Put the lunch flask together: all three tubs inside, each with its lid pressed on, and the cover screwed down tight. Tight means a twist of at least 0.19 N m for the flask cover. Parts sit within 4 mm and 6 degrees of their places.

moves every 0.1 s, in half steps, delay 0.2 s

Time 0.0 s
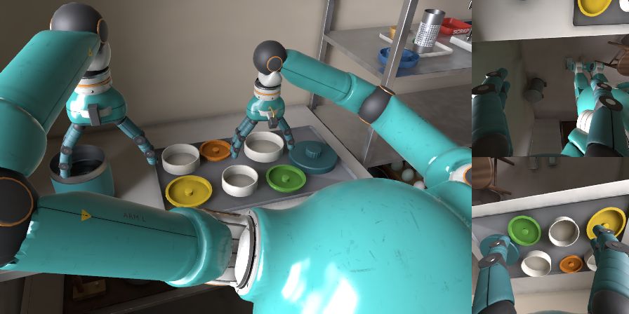C537 R522634441500600500403500477126t500425646i512574647m488574647e589607450 L449601381500600500597500523126t500575645i512426647m488426647e449561308

hold
Le488510503
Le470524507
Le459534513
Le459536515
Lt500499500i500501500m500501500e462536518
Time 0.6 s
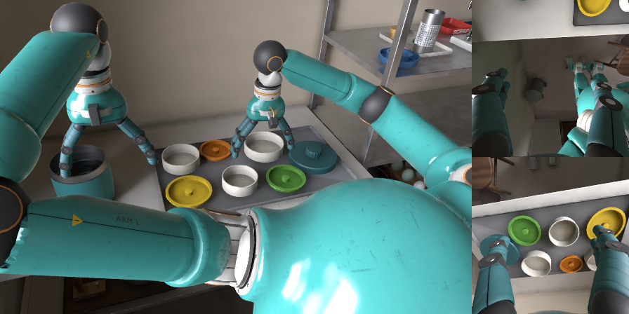C537 R522634441500600500403500477126t500425646i512574647m488574647e589607450 L449601381500600500597500523126t500575645i512426647m488426647e443565310

R509500500500498500500e511494504 L501504506t500491500i500509500m500509500e470526521
R521500501500494500500e530484508 L504510518t500488500i500512500m500512500
R537500503500488500500e547474511 L509518533t500489500i500511500m500511500
R551500505500484500500e561466511 L511526546t500492500i500511500m500511500
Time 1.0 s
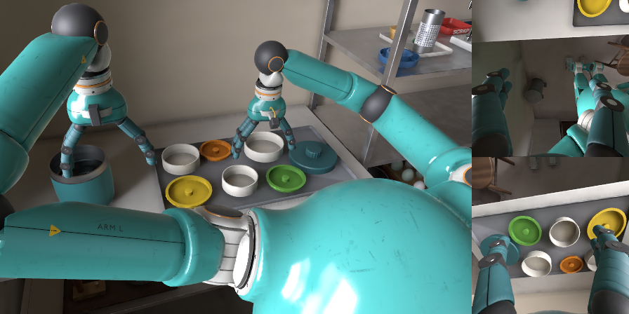C537 R524634441500600500403500475126t500425646i512574647m488574647e592605450 L449602383500600500597500523116t500567646i512434647m488434647e437571314

R566500504500480500500e578462510 L513534560t500493500i500511500m500511500e457526572
R580500504500474500500e596456505 L516540575t500494500i500511500m500511500e443550600
R584502504497472499500e600452497 L517542578t500494500i500511500m500511500e439580622
R582500505497474499500e595454490 L517538574t500494500i500511500m500511500e449594630
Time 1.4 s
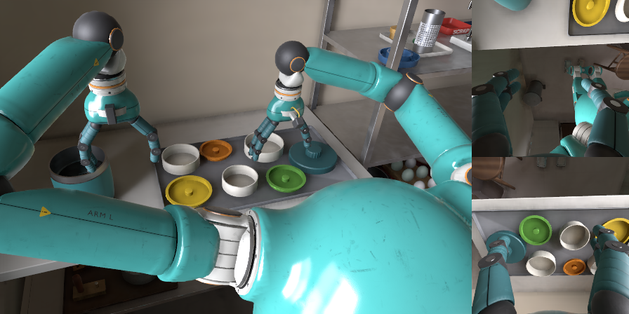C537 R538634441500600501408500460126t500425646i512574647m488574647e609597452 L452610395500600500597500522094t500558646i512447647m488447647e428577330

R580498506500476500500e589474487 L519536573t500493500i500511500m500511500e472580622
R584500504500474500500e587498487 L522538578t500492500i500511500m500511500e490562609
R588502504499472498500e587508483 L523538582t500491500i500512500m500512500e504536593
R589502506499472498500 L526538583t500491500i500512500m500512500e511520579
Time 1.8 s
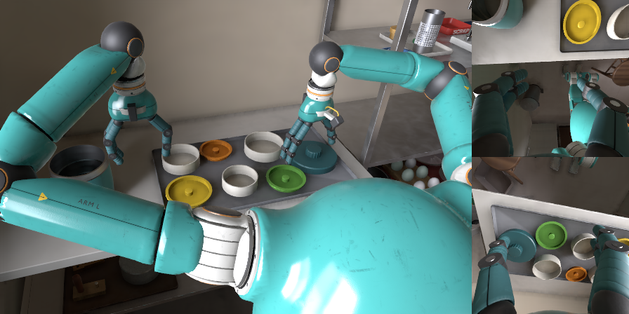C537 R556634442500600500418500443126t500425646i512574647m488574647e629591450 L456618412500600500597500523073t500550646i512460647m488460647e421594356

R588502504499472498500 L526538583t500491500i500511500m500511500e517502569
R588500503500472500500 L528538582t500491500i500506500m500506500e520494561
R589502502500472500500 L528538582t500489500i500504500m500504500e523490558
R590502504499472498500 L530536581t500488500e527494560
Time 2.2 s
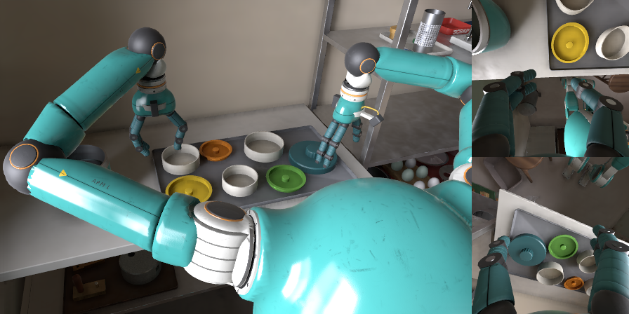C537 R576635443500600500432500426126t500425646i512574647m488574647e649593443 L462626431500600499597500523050t500539646i512472647m488472647e424596373

R584500504499474498500 L531534583t500494498i500506498m500506498e530508568
R572502501499476498500 L532536582t500497500i500501500m500501500e536516571
R556500502500480500500 L534534581t500498500e539520568
R544500504500486500500 L536532580
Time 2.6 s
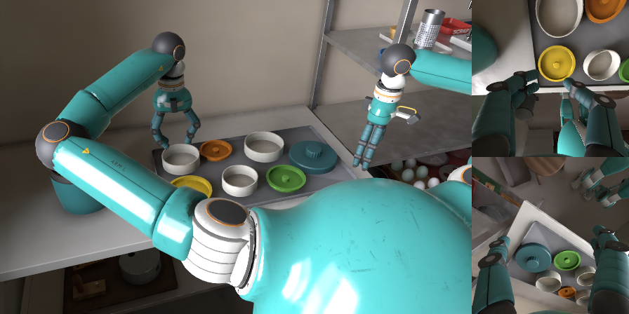C537 R594635444500600500448500414126t500425646i512574647m488574647e666593432 L469634449500600499597500523036t500529645i512476646m488476646e431597388

R529500501499492498500 L536534580t500498500
R513500500 L539530581i500499500m500499500
R503500501 L540530580
L540528580
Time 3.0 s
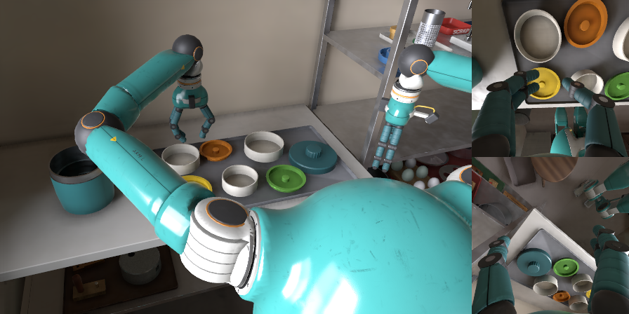C537 R601635444500600500455500411126t500425646i512574647m488574647e672592426 L477641467500600499597500523036t500528646i512475647m488475647e443601403

L538528575
L533522564
L527518552
L521514539
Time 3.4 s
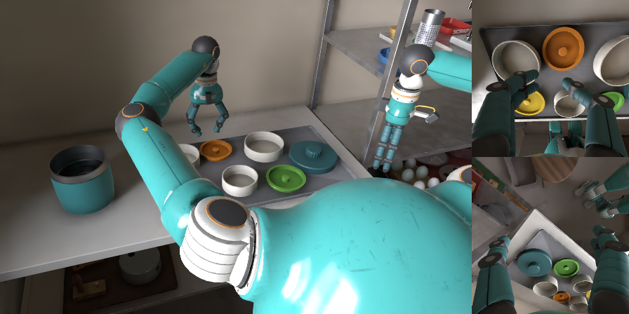C537 R601635444500600500455500411126t500425646i512574647m488574647e671592426 L486647483500600499597500523037t500527646i512474647m488474647e458603415

L514508524
L505504511
hold
hold
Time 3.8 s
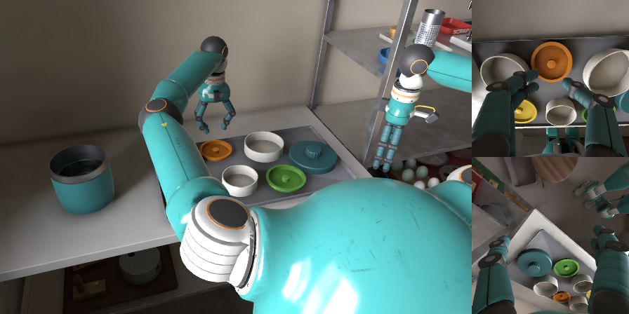C537 R601635444500600500455500411126t500425646i512574647m488574647e671592426 L489649489500600500597500523037t500527646i512474647m488474647e465604419

L500500500
L500502500t500498500i500502500m500502500
L501508502t500488497i500509498m500509498
L501516502t500498500i500502500m500502500
L503524501t500487496i500510497m500510497
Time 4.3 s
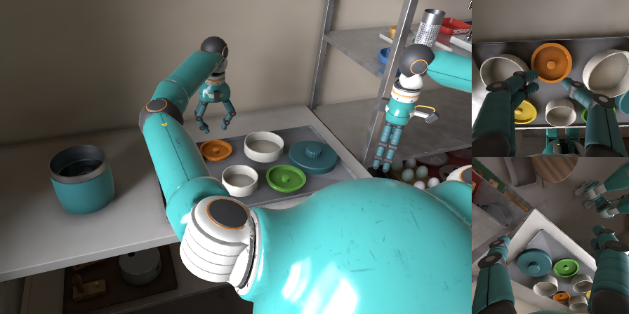C537 R601635444500600500455500411126t500425646i512574647m488574647e671592426 L489650489500600500597500523035t500526646i512475647m488475647e465604419

L503530501t500502501i500499501m500499501
L503538501
L504546503t500506502
L504548503
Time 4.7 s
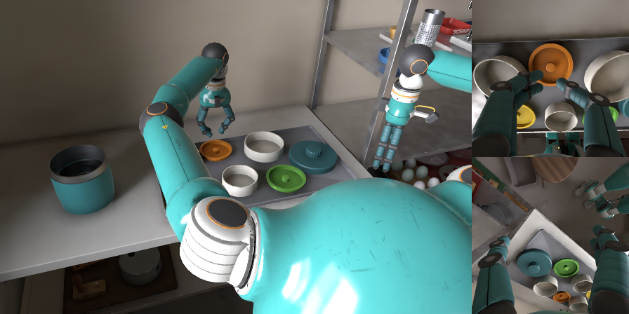C537 R601635444500600500455500411126t500425646i512574647m488574647e672592426 L489656489500600500597500523021t500518644i512481646m488481646e465607419

L502544504i500499500m500499500
L499538503
L498528501
L499522498
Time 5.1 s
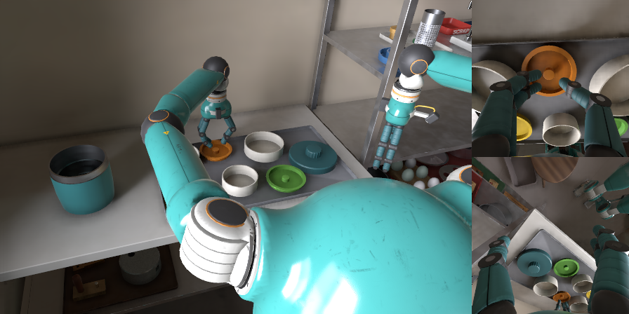C537 R601635444500600500454500411126t500425646i512574647m488574647e672592426 L490666490500600500597500523028t500523645i512478647m488478647e465612420

L502514499
L500506500
hold
L500500500
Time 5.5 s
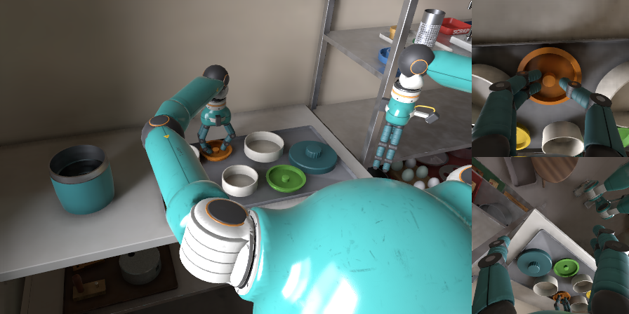C537 R601635444500600500455500411126t500425646i512574647m488574647e672592426 L490670490500600500597500523028t500523645i512478647m488478647e465614419

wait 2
L500502500
hold
L500504500
hold
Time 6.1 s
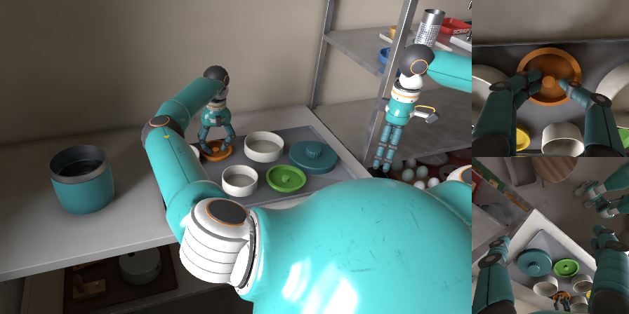C537 R601635444500600500455500411126t500425646i512574647m488574647e671592426 L490670490500600500597500523028t500523645i512478647m488478647e465614419

L500502500
L500500500
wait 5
Lt500495500i500505500m500505500
hold
Lt500495500i500505500m500505500
Lt500495500i500505500m500505500
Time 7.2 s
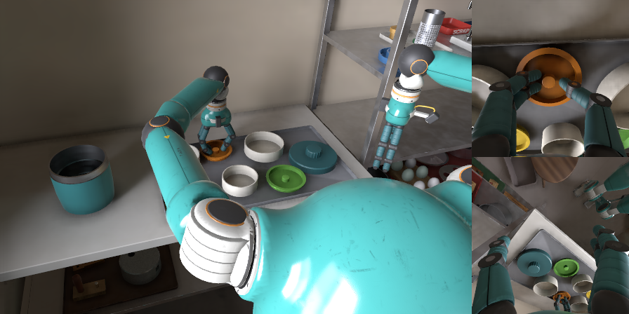C537 R601635444500600500455500411126t500425646i512574647m488574647e671592426 L490670490500600500597500523024t500521645i512480647m488480647e465614419

Lt500495500i500505500m500505500
Lt500495500i500505500m500505500
Lt500499499i500501499m500502499
L500502500t500492496i500506497m500507497
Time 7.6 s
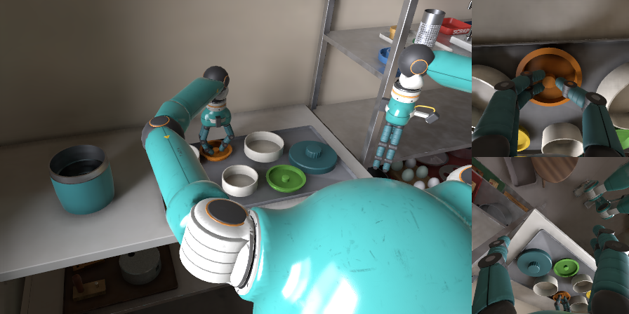C537 R601635444500600500455500411126t500425646i512574647m488574647e671592426 L490670490500600500597500523015t500516646i512485647m488484647e465614419

L500504500t500484493i500512495m500512495
Lt500478489i500516493m500517493
Lt500479490
L500504500
hold
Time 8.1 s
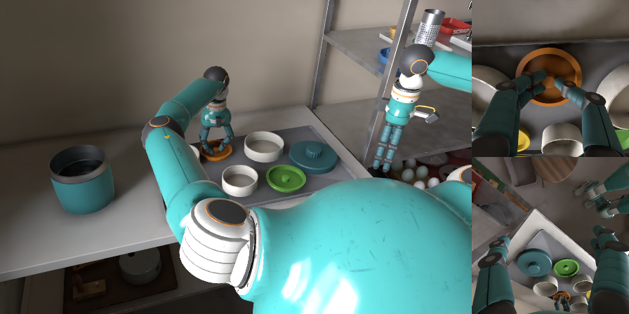C537 R601635444500600500455500411126t500425646i512574647m488574647e672592426 L490671490500600500597500523011t500514645i512486646m488486646e465614419

hold
hold
L500502500
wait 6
L500496500
L500488500
L498474501
L500466500
L502458495
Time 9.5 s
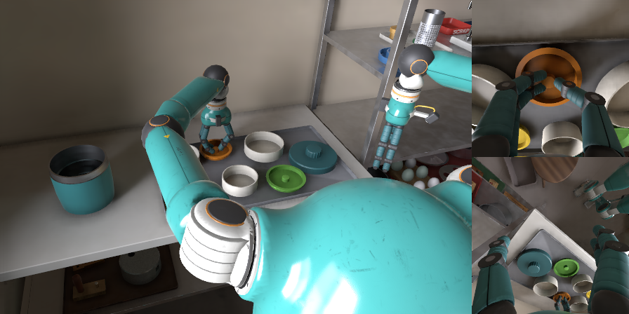C537 R601635444500600500455500411126t500425646i512574647m488574647e671592426 L490668490500600500597500523011t500514645i512486646m488486646e465613419

L507456486499500498500
L515460471
L524470453
L530484442
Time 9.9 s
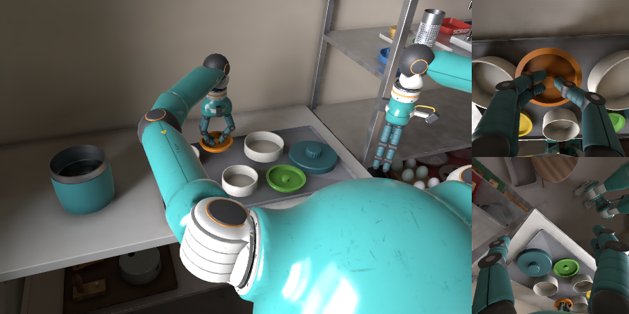C537 R601635444500600500455500411126t500425646i512574647m488574647e672592426 L491659487501600500597499523011t500514645i512486646m488486646e462609418

L532496436
L534500433
L534502433
L533500438
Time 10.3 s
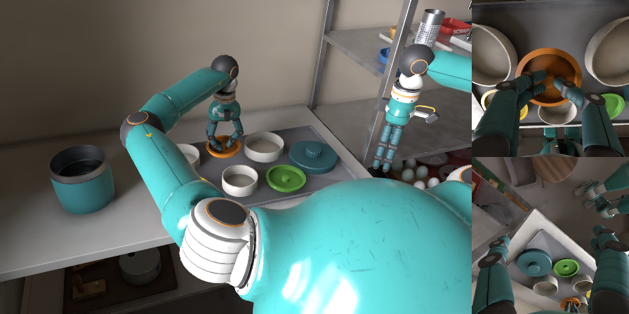C537 R601635444500600500455500411126t500425646i512574647m488574647e672592426 L498657473500600500597499523011t500514645i512486646m488486646e454609413

L530500442
L526502448
L524506453
L520508462
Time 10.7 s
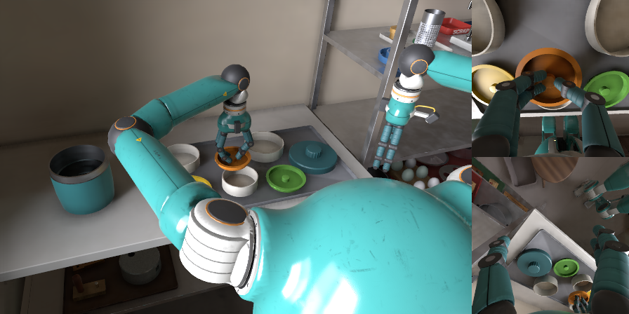C537 R601635444500600500454500411126t500425646i512574647m488574647e672592426 L505657460500600500597499523011t500514645i512486646m488486646e450610410

L515510471
L510512480
L507510486
hold
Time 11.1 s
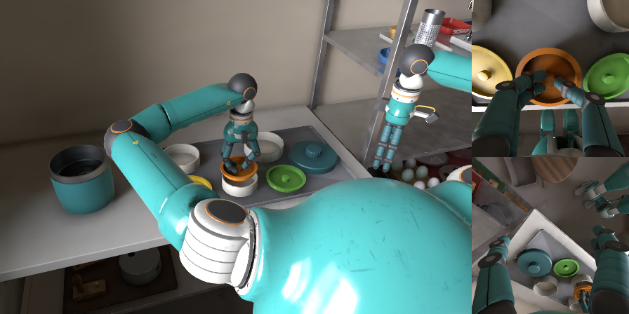C537 R601635444500600500454500411126t500425646i512574647m488574647e672592426 L508659453501600500597499523011t500514645i512486646m488486646e448611409

hold
L500500500
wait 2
L502504499
L502506499501500502500
L500506500
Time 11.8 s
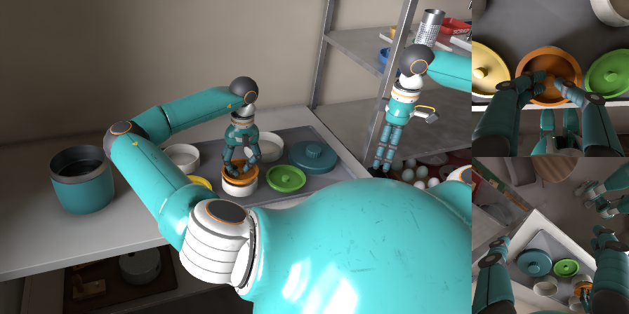C537 R601635444500600500455500411126t500425646i512574647m488574647e671592426 L509660452501600500597499523011t500514645i512486646m488486646e448612409

L500506500
L499506498
L499506498
L500506500
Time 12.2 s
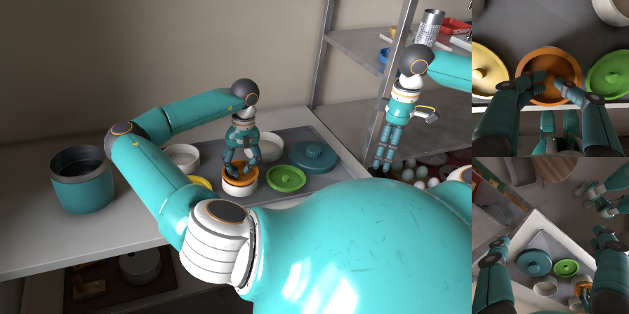C537 R601635444500600500455500411126t500425646i512574647m488574647e671592426 L509661452500600500597500523011t500514645i512486646m488486646e448612409

hold
L500504500
L500504500
L500506500
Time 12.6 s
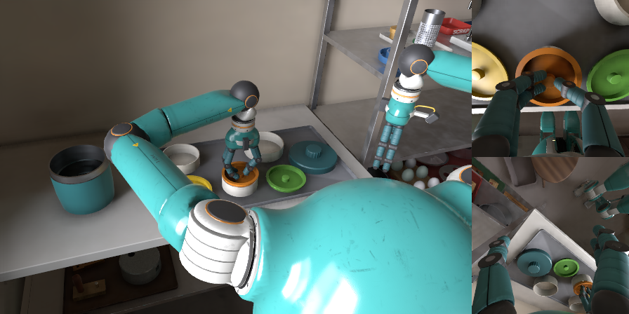C537 R601635444500600500455500411126t500425646i512574647m488574647e671592426 L509662452500600500597500523011t500514645i512486646m488486646e448613409

L500506500
L500504500
L502502499
L502504499
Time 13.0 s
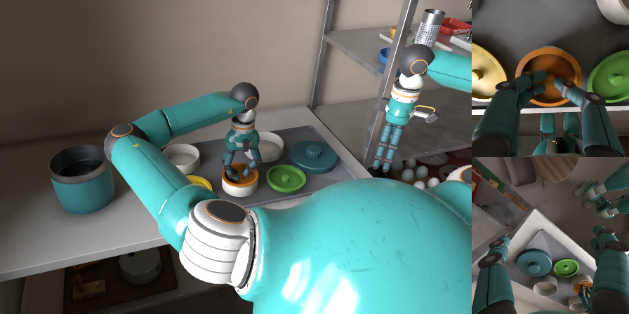C537 R601635444500600500455500411126t500425646i512574647m488574647e671592426 L509664452500600500597500523011t500514645i512486646m488486646e448613409

L500504500
hold
L500504500
L500506500
L500508500
L500500500
hold
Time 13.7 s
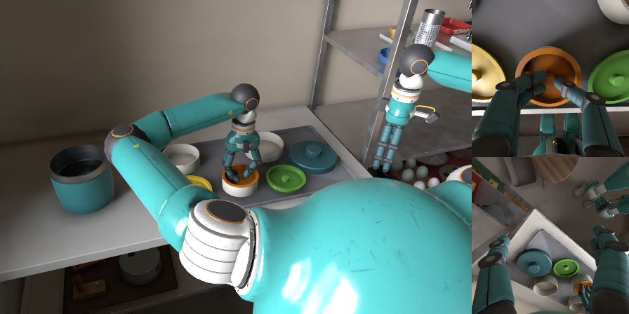C537 R601635444500600500455500411126t500425646i512574647m488574647e672592426 L509664451500600500597500523011t500514645i512486646m488486646e448614409

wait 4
L498504501
L498508501
L500514500
L500518500
L500522500
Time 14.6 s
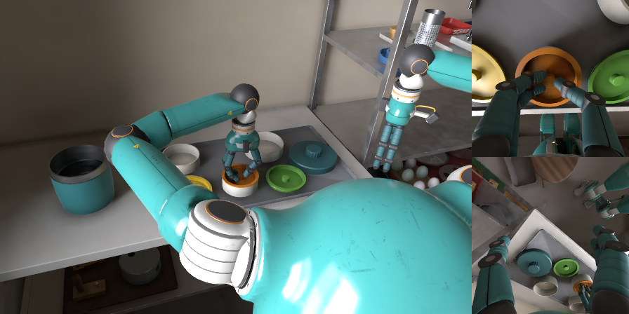C537 R601635444500600500455500411126t500425646i512574647m488574647e672592426 L509664451500600500597500523011t500514645i512486646m488486646e448614409

hold
L500522500
hold
L498524501
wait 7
L500520500
L500516500
L500508500
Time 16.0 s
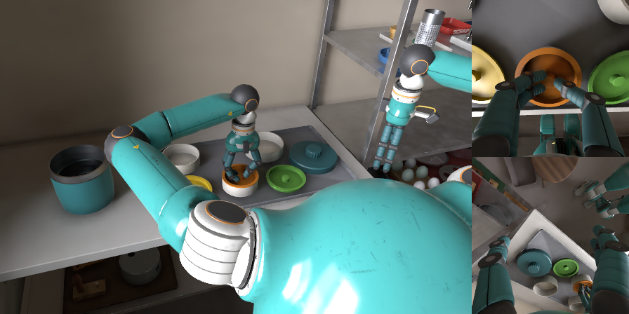C537 R601635444500600500455500411126t500425646i512574647m488574647e671592426 L509665452500600501597500523011t500514644i512486646m488486646e448614409

L500502500
L500494500
L500486500
hold
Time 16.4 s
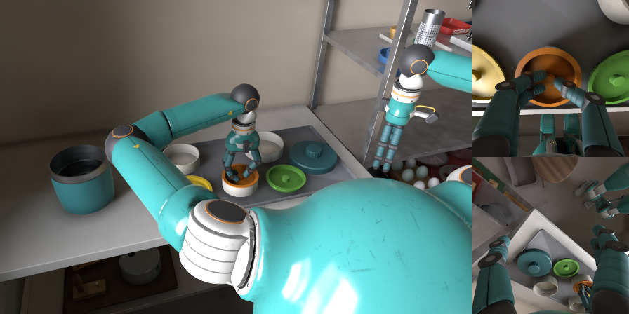C537 R601635444500600500455500411126t500425646i512574647m488574647e671592426 L509664452500600500597500523011t500514644i512486646m488486646e448614409

hold
L498500501
hold
hold
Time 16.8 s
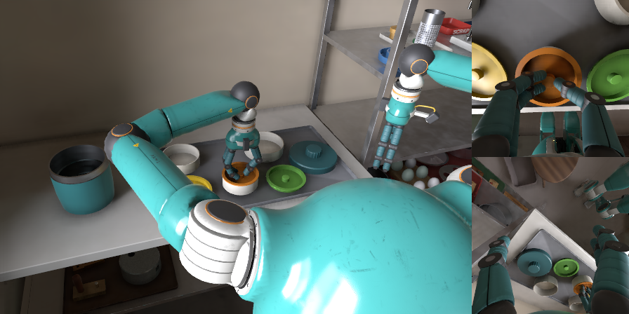C537 R601635444500600500454500411126t500425646i512574647m488574647e672592426 L509663452500600500597500523011t500514644i512486646m488486646e448613409

hold
L500490500
L497478499
L495464498
L492454497
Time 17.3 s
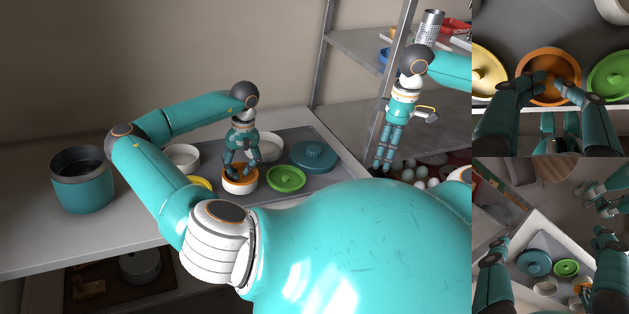C537 R601635444500600500454500411126t500425646i512574647m488574647e672592426 L509661452500600500597500523011t500514644i512486646m488486646e448612409

L480446496
L466442494
L443448492e468448466
L422458489e457450452
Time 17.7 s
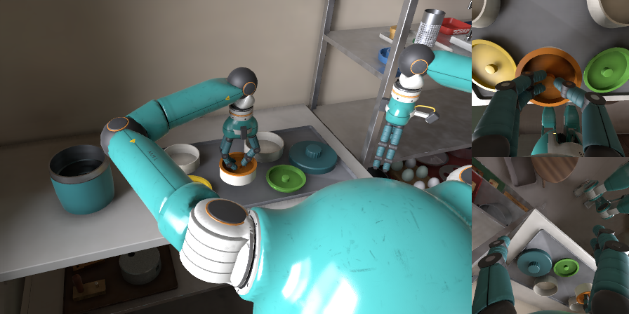C537 R601635444500600500455500411126t500425646i512574647m488574647e672592426 L505651451500600500597500523011t500514644i512486646m488486646e446606407

L412462487
L411466485498500501500
L409468486
L410468487
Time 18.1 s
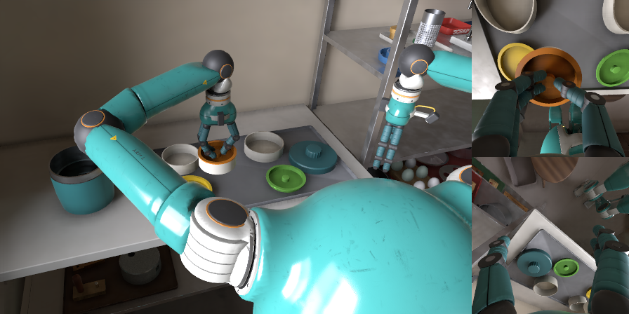C537 R601635444500600500455500411126t500425646i512574647m488574647e672592426 L488641448500600500597500523011t500514644i512486646m488486646e436598395

L410468487
L409468486
L406472485
L407476487
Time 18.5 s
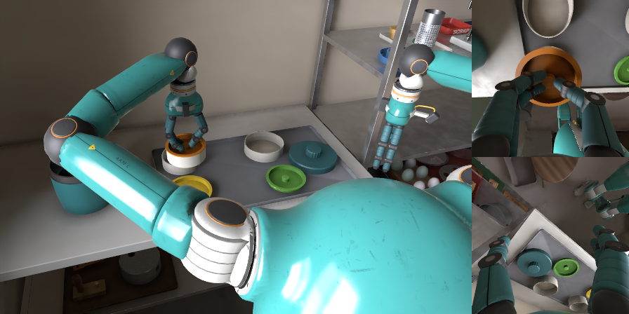C537 R601635444500600500455500411126t500425646i512574647m488574647e672592426 L468634445500600500597500523011t500514644i512486646m488486646e429596384

L407480487
L405484486
L405488486e489486463
L405492487
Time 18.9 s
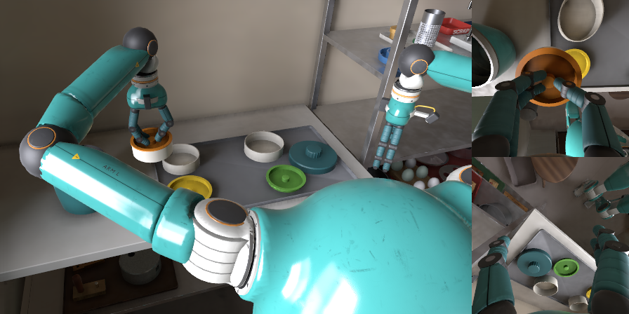C537 R601635444500600500455500411126t500425646i512574647m488574647e672592426 L448629442500600499597500523011t500514644i512486646m488486646e425594374

L405494487
L406498485
L414498488
L424500490499500503500
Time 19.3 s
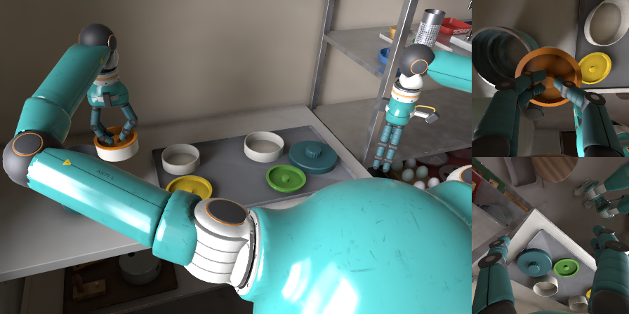C537 R601635444500600500455500411126t500425646i512574647m488574647e672592426 L426627439500600499597500523011t500514644i512486646m488486646e423593368

L438504492
L453510494
L466514494
L478514495
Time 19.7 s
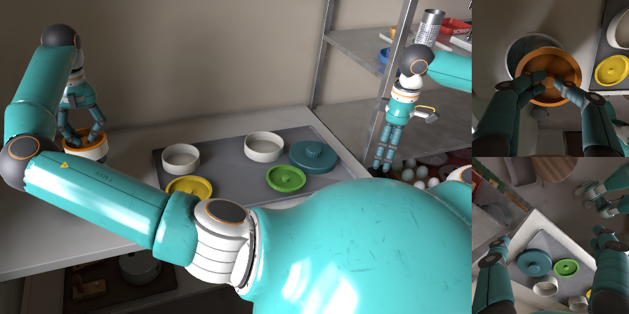C537 R601635444500600500455500411126t500425646i512574647m488574647e672592426 L411628437500600499597501523011t500514644i512486646m488486646e423593368

L488508499
hold
hold
hold
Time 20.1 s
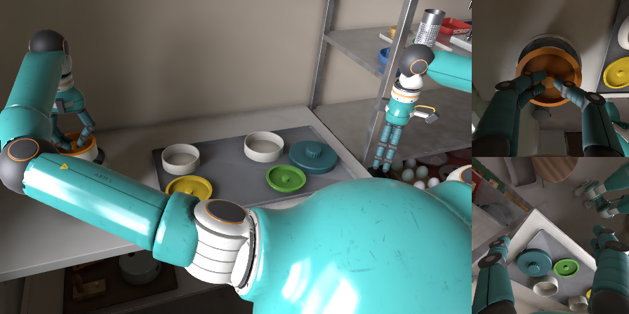C537 R601635444500600500454500411126t500425646i512574647m488574647e672592426 L406630436499600499597501523011t500514644i512486646m488486646e423594367

hold
L502506499
L502512499
L499520498
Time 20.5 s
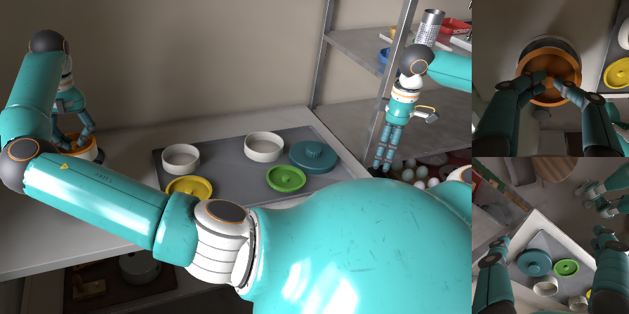C537 R601635444500600500455500411126t500425646i512574647m488574647e672592426 L407631436499600499597501523011t500514644i512486646m488486646e423594367

L499528498
L501536497
L501538497
L499538498
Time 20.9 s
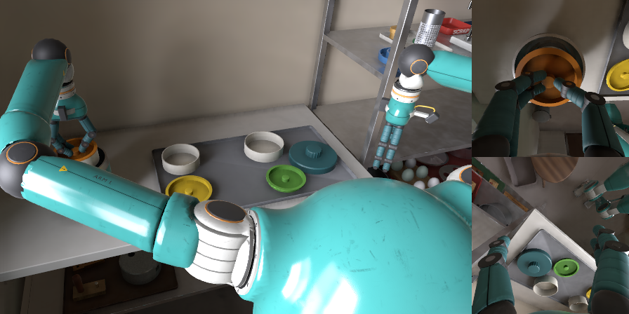C537 R601635444500600500455500411126t500425646i512574647m488574647e672592426 L407637436499600499597501523011t500514644i512486646m488486646e422595365

L500538500502500499500
L502540499
L502540499
L500536500
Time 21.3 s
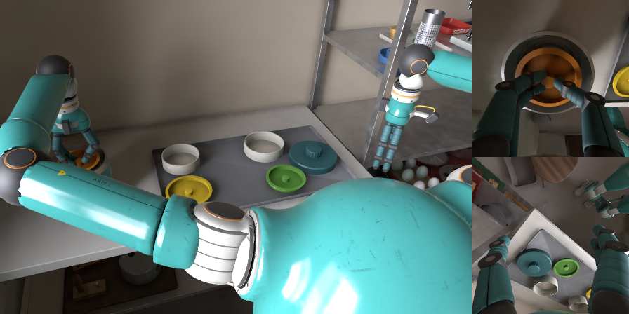C537 R601635444500600500455500411126t500425646i512574647m488574647e672592426 L407646436499600500597501523011t500514644i512486646m488486646e421597363

L498530501
L500522500
L500516500
L500508500t500481491i500515494m500517493
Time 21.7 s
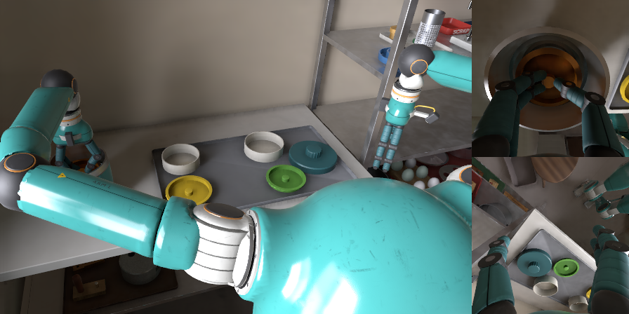C537 R601635444500600500455500411126t500425646i512574647m488574647e672592426 L407652436499600500597501523011t500514644i512486646m488486646e421599363

hold
hold
L500502500
L500506500
L498508501
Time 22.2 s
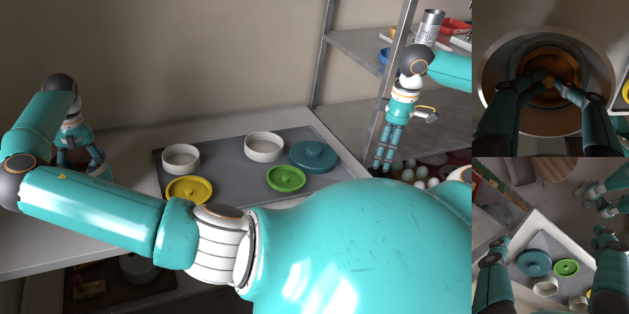C537 R601635444500600500454500411126t500425646i512574647m488574647e672592426 L407654436499600500597501523011t500514644i512486646m488486646e421599362

L498510501
L500510500
L502510499
L500510500
